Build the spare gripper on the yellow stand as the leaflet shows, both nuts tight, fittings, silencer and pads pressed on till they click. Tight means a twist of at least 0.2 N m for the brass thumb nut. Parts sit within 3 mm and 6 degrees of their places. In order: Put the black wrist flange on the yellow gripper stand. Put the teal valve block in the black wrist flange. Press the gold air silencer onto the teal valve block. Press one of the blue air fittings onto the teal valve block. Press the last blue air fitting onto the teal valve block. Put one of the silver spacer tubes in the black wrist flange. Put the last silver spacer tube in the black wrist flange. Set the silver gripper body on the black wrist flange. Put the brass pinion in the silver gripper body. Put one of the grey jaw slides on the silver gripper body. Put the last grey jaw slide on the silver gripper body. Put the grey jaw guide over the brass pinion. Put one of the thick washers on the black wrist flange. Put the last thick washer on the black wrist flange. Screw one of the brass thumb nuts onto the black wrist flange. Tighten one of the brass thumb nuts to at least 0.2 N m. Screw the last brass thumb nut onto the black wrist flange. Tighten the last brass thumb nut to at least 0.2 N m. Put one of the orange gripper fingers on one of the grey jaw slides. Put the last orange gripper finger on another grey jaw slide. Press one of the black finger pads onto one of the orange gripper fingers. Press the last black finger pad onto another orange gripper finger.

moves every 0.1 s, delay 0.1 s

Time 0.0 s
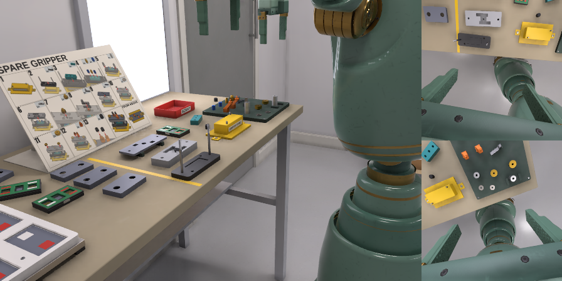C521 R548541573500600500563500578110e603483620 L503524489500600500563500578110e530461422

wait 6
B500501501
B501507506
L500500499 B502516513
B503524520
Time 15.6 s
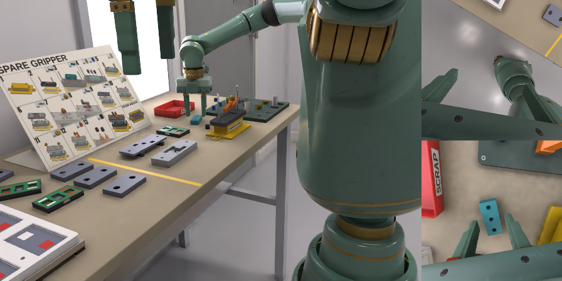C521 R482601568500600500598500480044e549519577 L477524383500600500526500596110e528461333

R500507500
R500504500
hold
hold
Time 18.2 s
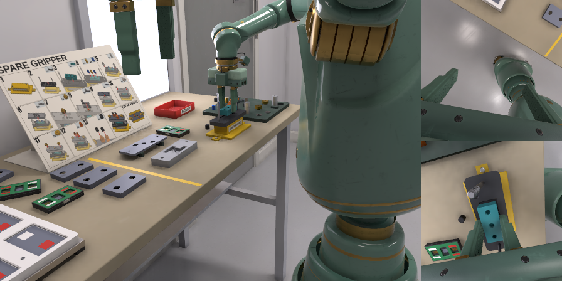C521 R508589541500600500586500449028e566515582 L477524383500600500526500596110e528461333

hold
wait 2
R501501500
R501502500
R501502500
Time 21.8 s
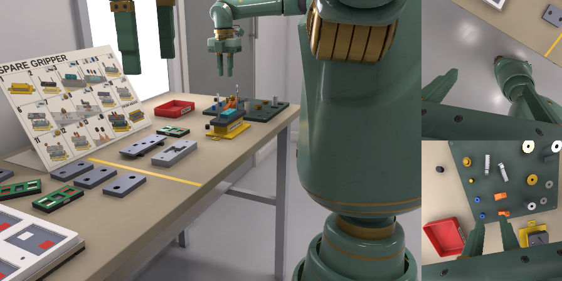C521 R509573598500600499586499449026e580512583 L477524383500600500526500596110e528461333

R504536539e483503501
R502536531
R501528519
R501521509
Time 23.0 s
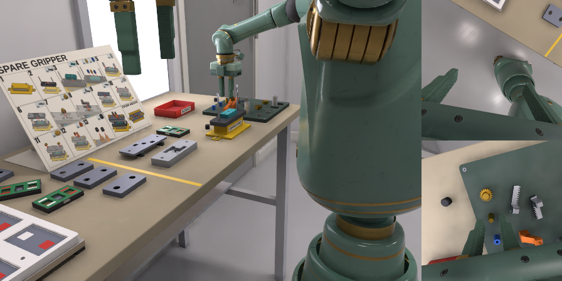C521 R510597614500600500586500449026e571516583 L477524383500600500526500596110e528461333

R499511500500499500500
R500507500
hold
R501500500
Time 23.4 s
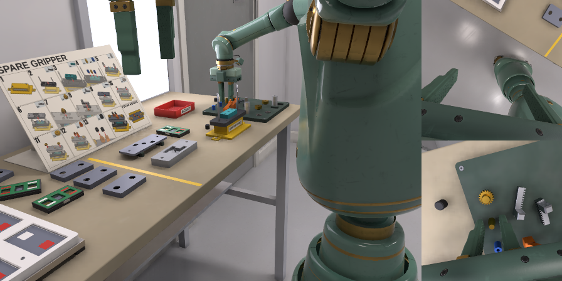C521 R510601614500600500586500449026e569518582 L477524383500600500526500596110e528461333

R501499500500500500481
hold
R500500500
hold
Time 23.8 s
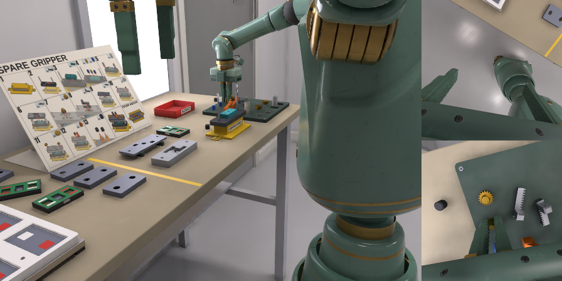C521 R510601615500600500586500449011e569518582 L477524383500600500526500596110e528461333

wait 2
R500492499
R500483496
R499475485
R498471472
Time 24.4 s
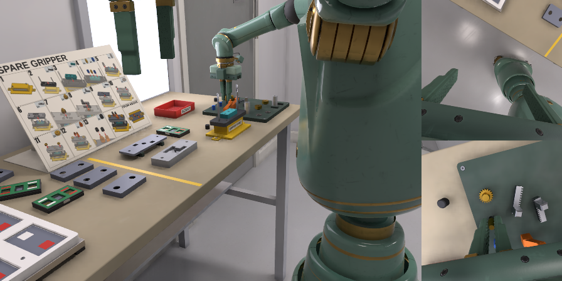C521 R510596613500600500586500449011e572516583 L477524383500600500526500596110e528461333

R499469463
R500469457
R499469453
R498470451
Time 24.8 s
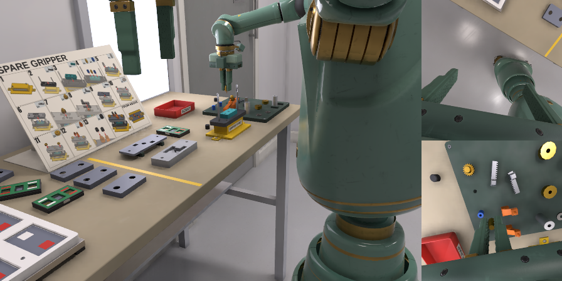C521 R510583596500600501586501449011e581513583 L477524383500600500526500596110e528461333

R498474452
R497478452499500500500
R495481450
R495483448
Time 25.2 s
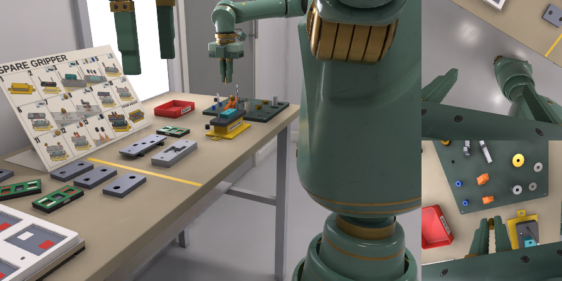C521 R509572575499600501586501449011e581512583 L477524383500600500526500596110e528461333

R496487446e483491501
R498492444
R499504448
R499518457
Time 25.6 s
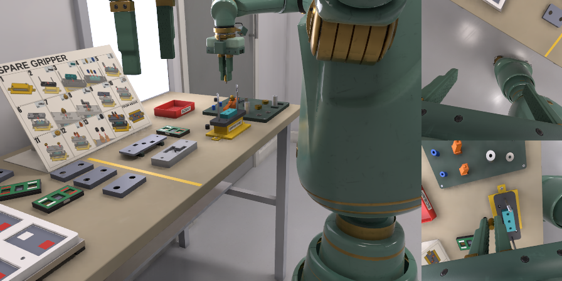C521 R508567552499600501586501449011e573509583 L477524383500600500526500596110e528461333

R500526472
R500527485
R501522494
R501516498
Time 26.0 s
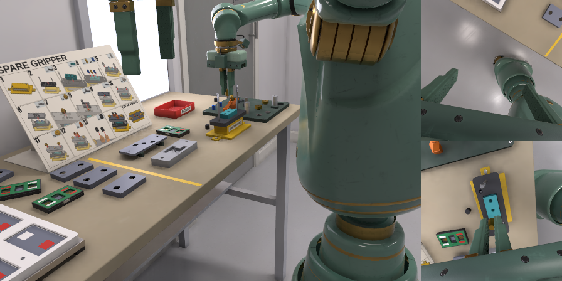C521 R508578541500600500586500449011e567512582 L477524383500600500526500596110e528461333

R501512499
R501510500
R501506500
R501502500
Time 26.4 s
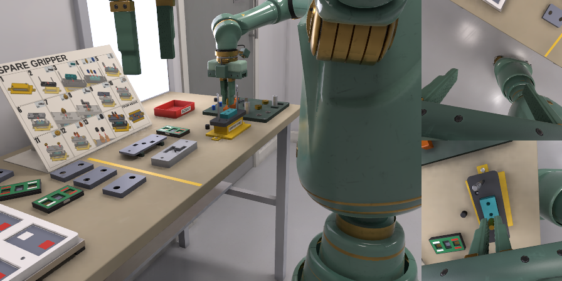C521 R509583541500600500586500449011e567513582 L477524383500600500526500596110e528461333

hold
hold
hold
R500501501
R500503501
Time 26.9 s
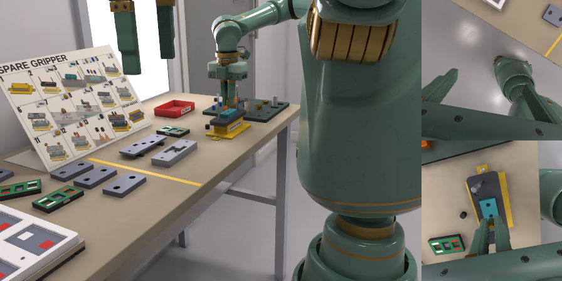C521 R509584541500600500586500449011e567513582 L477524383500600500526500596110e528461333

R500504501
R500504500
R501503500
R501503500
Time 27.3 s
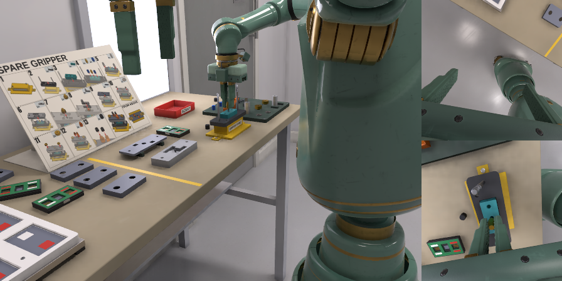C521 R509586541500600500586500449011e567514582 L477524383500600500526500596110e528461333

R501504500
R500504500
R500504500
R500504500
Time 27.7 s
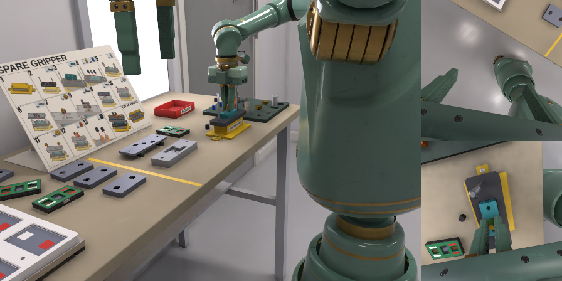C521 R509588541500600500586500449011e566515582 L477524383500600500526500596110e528461333

R501503500
R501503500
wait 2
R501501500
R501499501500500500515
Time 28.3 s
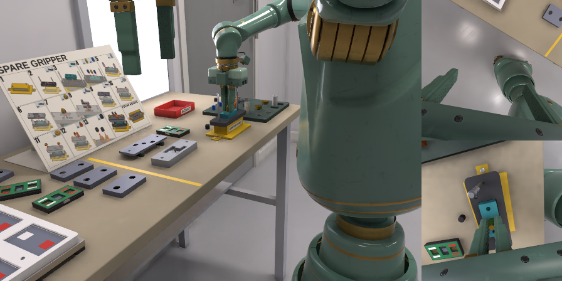C521 R509588541500600500586500449011e566515582 L477524383500600500526500596110e528461333

R500499501500500500507
hold
hold
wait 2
R501490500
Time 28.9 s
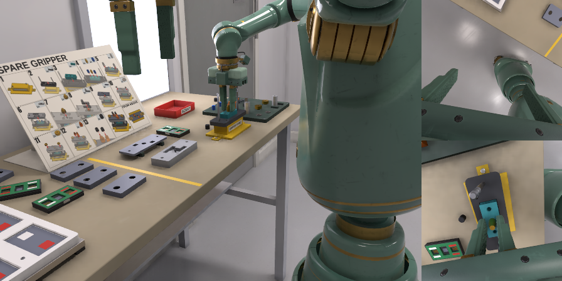C521 R509588542500600500586500449018e566515582 L477524383500600500526500596110e528461333

R501481503
R499476514
R496476528
R493485542
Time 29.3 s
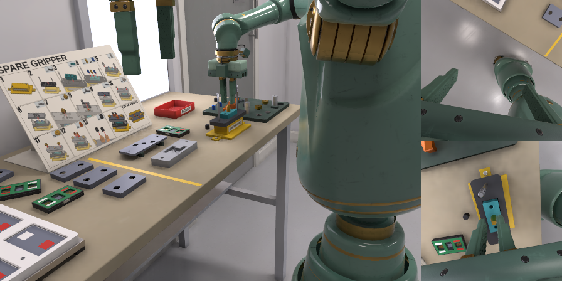C521 R508581544499600500586501449018e569513582 L477524383500600500526500596110e528461333

R491496550500500499508
R491504553
R491510554e500499500
R491515553e495499500
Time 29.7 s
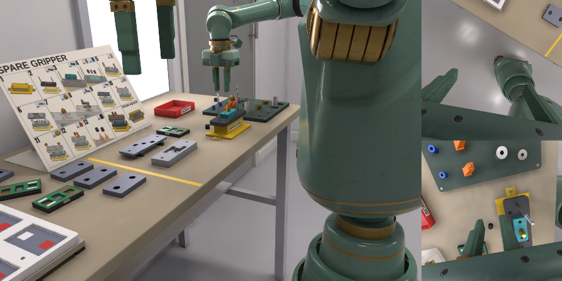C521 R504578565500600499586499449026e574512583 L477524383500600500526500596110e528461333

R491518550
R491522545
R491523539
R494522525
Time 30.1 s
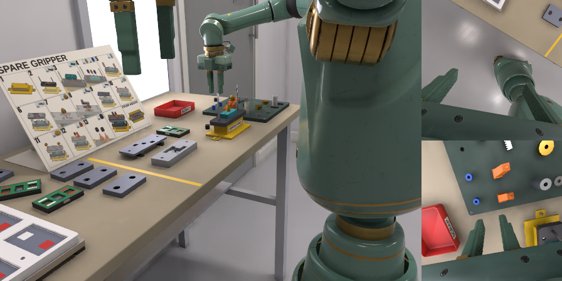C521 R499586586501600499586499449026e569513583 L477524383500600500526500596110e529461333

R498518511
R500510503
R500504501
hold
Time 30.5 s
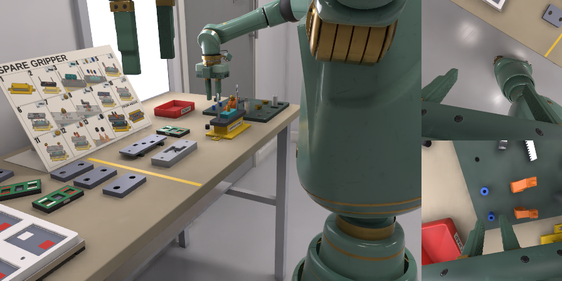C521 R498593593501600499586499449026e565515582 L477524383500600500526500596110e529461333

hold
R501505499
R501511499
R500514499
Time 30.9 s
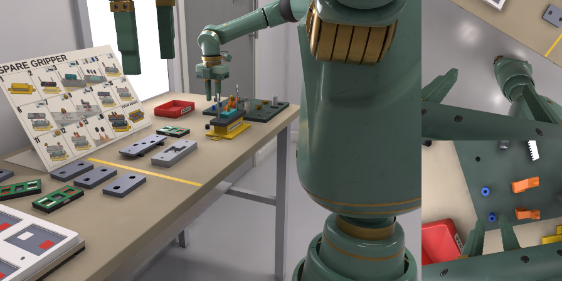C521 R498594593500600500586500449026e565516582 L477524383500600500526500596110e528461333

R500513500
R500510500
R500507500
hold
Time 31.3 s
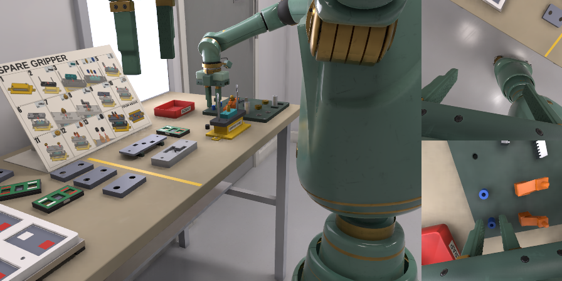C521 R498600593500600500586500449026e563518582 L477524383500600500526500596110e529461333

hold
hold
R500500500500500500481
hold
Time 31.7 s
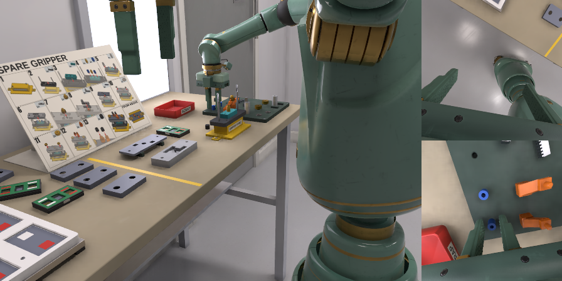C521 R498601593500600500586500449021e563518582 L477524383500600500526500596110e529461333

hold
hold
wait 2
R501491500
R502480498
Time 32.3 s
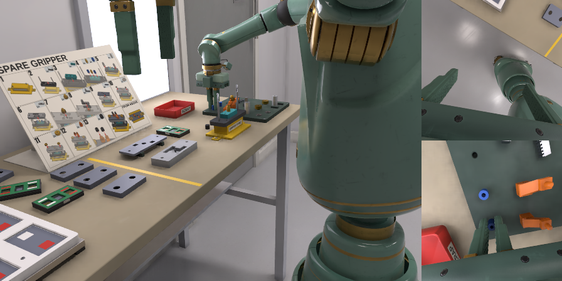C521 R498601593501600500586499449012e563518581 L477524383500600500526500596110e528461333

R504468492
R507460486
R509459477500500500500
R510461470
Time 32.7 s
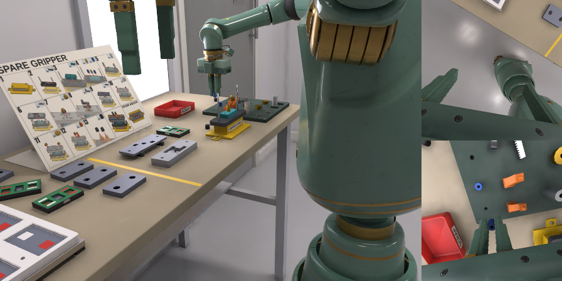C521 R500584587499600500586501449012e571513583 L477524383500600500526500596110e528461333

R510464464
R510467460
R510472456
R510477454
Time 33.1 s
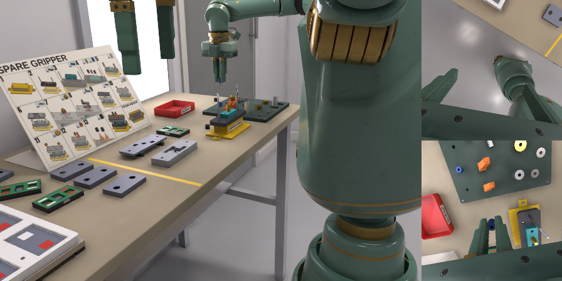C521 R505569571499600501586501449012e577511583 L477524383500600500526500596110e528461333

R512487453
R513499453e497496500
R511515461
R507527472
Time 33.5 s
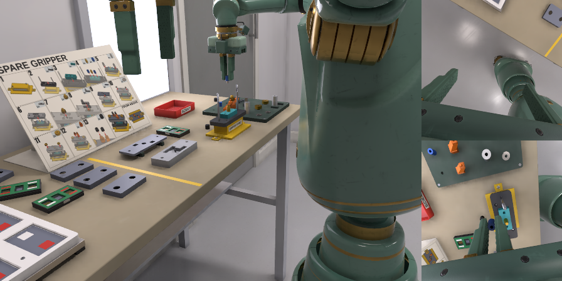C521 R510567553499600501586501449012e577510583 L477524383500600500526500596110e528461333

R504530483
R503526492
R502518496
R501512498
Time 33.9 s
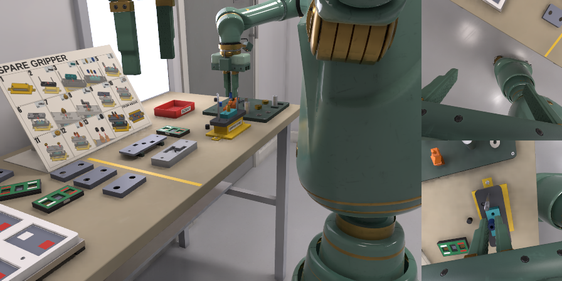C521 R512580547500600500586500449012e574512583 L477524383500600500526500596110e528461333

R500511500
R500510500
R501506500
hold
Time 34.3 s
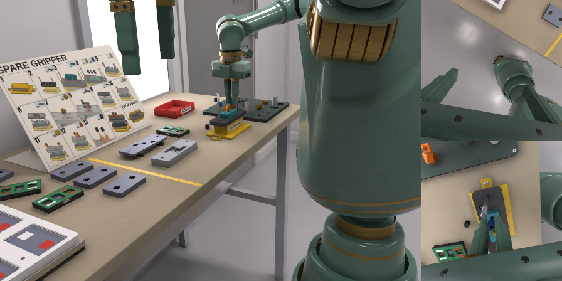C521 R512584547500600500586500450012e573513583 L477524383500600500526500596110e528461333

hold
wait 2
R500500500
R499502499
R499503499
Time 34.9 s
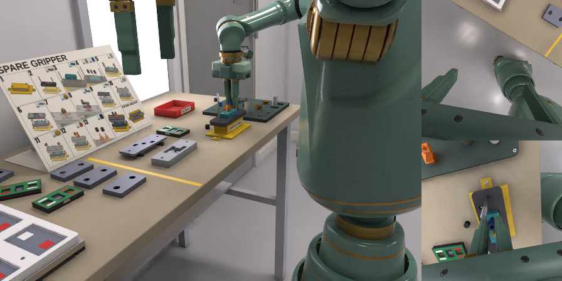C521 R512585547500600500586500449012e573513583 L477524383500600500526500596110e528461333

R500503499
R500503499
R500503499
R500503500
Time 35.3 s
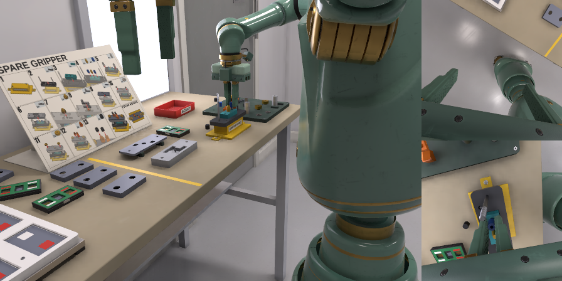C521 R512586546500600500586500449012e572514583 L477524383500600500526500596110e528461333

R500503500
R500504499
R500504499
R500503499
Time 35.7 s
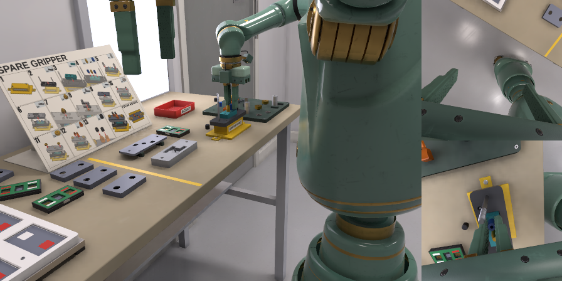C521 R511588546500600500586500449012e572514583 L477524383500600500526500596110e528461333

hold
R501502500
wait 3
R500501500
R500500500500500500514
R500500500500500500506
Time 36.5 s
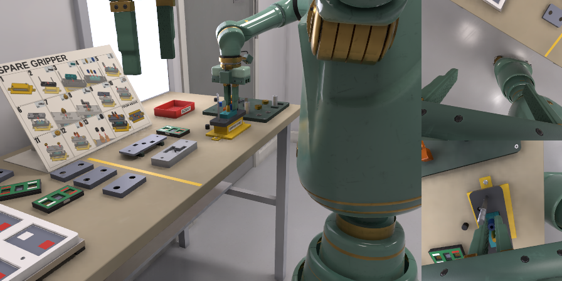C521 R511588546500600500586500449012e572514583 L477524383500600500526500596110e528461333

hold
hold
hold
hold
R500492500
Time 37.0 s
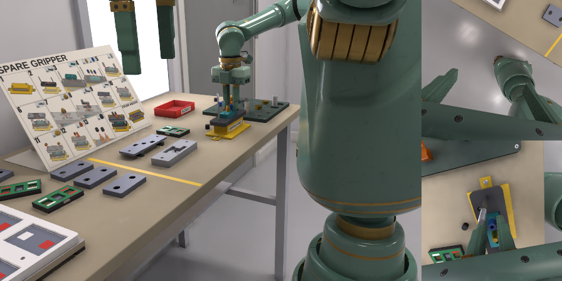C521 R511588546500600500586500449018e571514583 L477524383500600500526500596110e528461333

R500482500
R500469502
R501459506
R500456514
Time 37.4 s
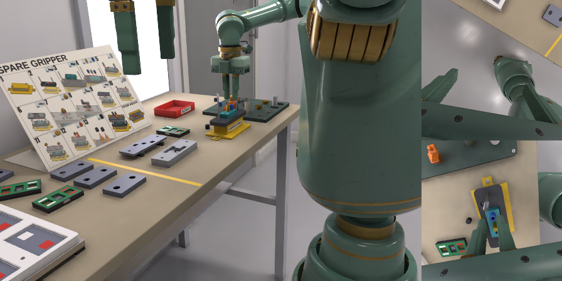C521 R511575548500600500586500449018e575512583 L477524383500600500526500596110e528461333

R498459523
R497468533
R497479540500500500508
R496492546
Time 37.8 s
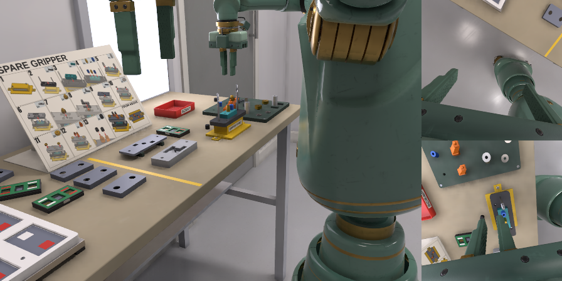C521 R510561561499600499586500449026e579509583 L477524383500600500526500596110e528461333

R495504548
R496515547
R498522546
R498525545
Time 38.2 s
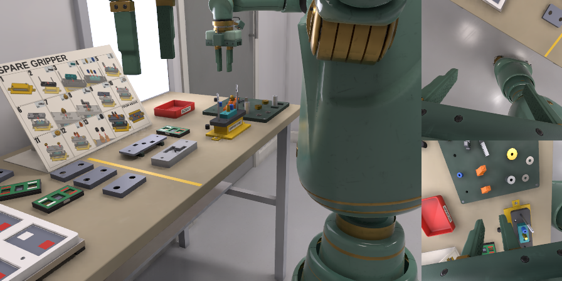C521 R507565579500600499586500449026e580510583 L477524383500600500526500596110e528461333

R498527543e491501501
R496531540e486500501
R495535536
R497537528
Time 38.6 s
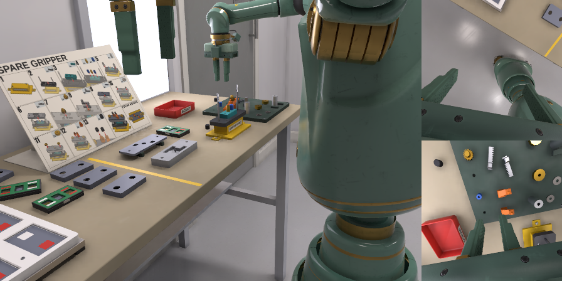C521 R505580599500600499586500449026e575512583 L477524383500600500526500596110e528461333

R499536521
R500529512
R500520504501500500500
R500510501
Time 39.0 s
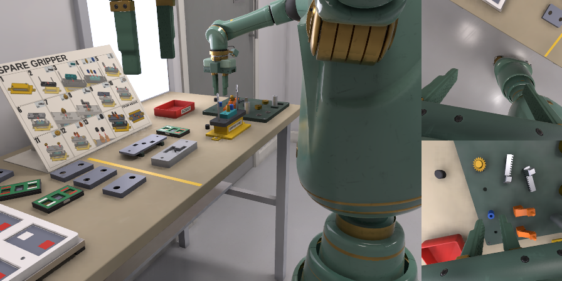C521 R504593604500600499586500449026e570515583 L477524383500600500526500596110e528461333

hold
hold
R500506499
R499512498
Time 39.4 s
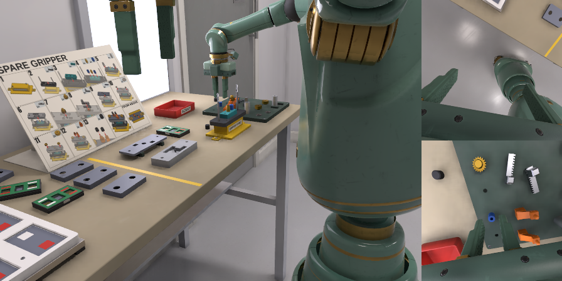C521 R504594604500600500586500449026e569515582 L477524383500600500526500596110e528461333

R499514498
R500512499
R500509500
R499505500
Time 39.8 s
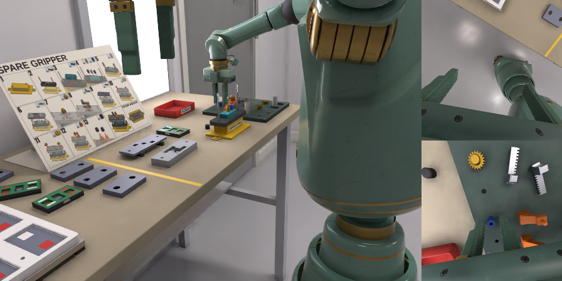C521 R504600604500600500586500449026e567517582 L477524383500600500526500596110e528461333

R499502500
R500501500
R501500500
R501499500500500500481
